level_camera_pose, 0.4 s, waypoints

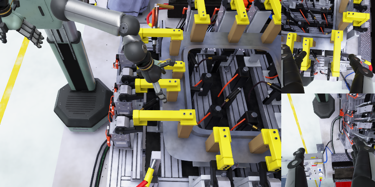R -488 727 678, 0 100 0, 100 0 -3, 126, tips 0 -75 145, 23 74 147, 0 74 147, -23 74 147. L 92 807 510, 47 88 -2, -3 0 -100, 117, tips 0 67 145, 23 -101 131, 0 -68 147, -23 -101 131. Camera 2180, 0 86 50, 100 0 0
R378682420500600500600500497126t500500500i500500500m500500500r500500500 L523702378547588498497500400117t500500500i500500500m500500500r500500500

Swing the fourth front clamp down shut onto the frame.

L523702378547588498497500400126t500509500i500497497m500493500r500497497
